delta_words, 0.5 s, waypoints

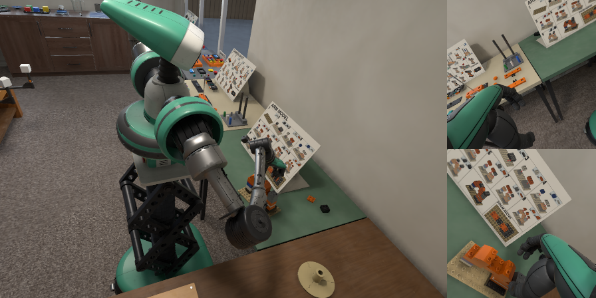R 273 727 781, 3 99 -11, 81 4 59, 50, tips 15 14 124, 23 79 125, 6 79 125, -10 41 66, -22 39 60. L -265 741 1298, 10 98 -14, -91 3 -41, 50, tips 15 -14 124, 24 -79 125, 7 -79 125, -10 -40 66, -21 -39 59. Base. Camera 884, 7 60 79, 99 -11 0

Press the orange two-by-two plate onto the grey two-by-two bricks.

R right 63 up 18 near 23 tipaway 3 ccw 4 close 1t500499500i500500500m500500500r500500500l500500500 L right 0 open 1t500500500r500500499l500500500 B500500500
